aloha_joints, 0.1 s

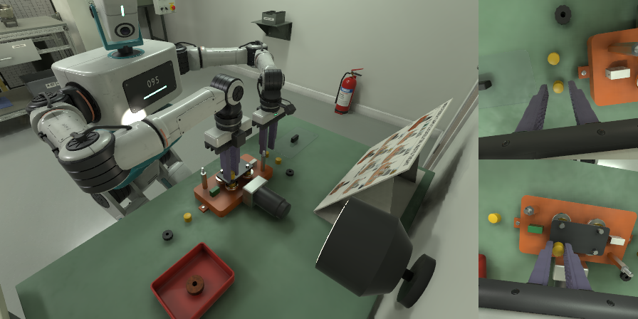R joints 97 22 -86 98 -83 95 -87, 433 -55 91, 0 0 -100, 29 96 0, 21. L joints 89 40 -87 102 -90 92 45, 460 173 38, 0 0 -100, -29 -96 0, 38. Torso joints 241. Base. Camera 692 -508 575, -35 69 -64, 89 45 -1
[1.561, 0.706, -1.523, 1.780, -1.574, 1.612, 0.782, 0.30, 1.686, 0.391, -1.508, 1.714, -1.452, 1.658, -1.517, 0.16, 0.241, 0.000, 0.000, 0.000]

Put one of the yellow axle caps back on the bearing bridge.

[1.561, 0.706, -1.523, 1.780, -1.574, 1.612, 0.782, 0.30, 1.682, 0.391, -1.510, 1.716, -1.456, 1.654, -1.516, 0.00, 0.241, 0.000, 0.000, 0.000]
